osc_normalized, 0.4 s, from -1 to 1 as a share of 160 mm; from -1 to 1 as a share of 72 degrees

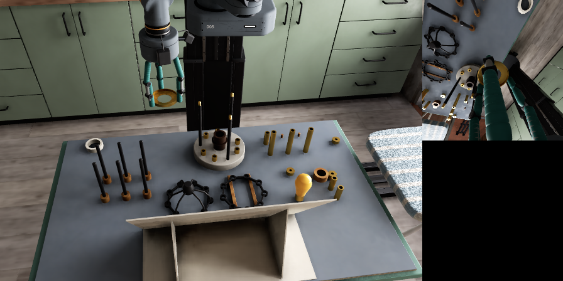R 418 -167 229, 0 -1 -100, -26 -97 1, 77. Base. Camera 1279 -61 863, -72 3 -69, 3 100 1

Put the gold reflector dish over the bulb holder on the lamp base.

[0.053, 0.514, 0.223, 0.000, 0.000, 0.000, -0.11, 0.000, 0.000, 0.000]
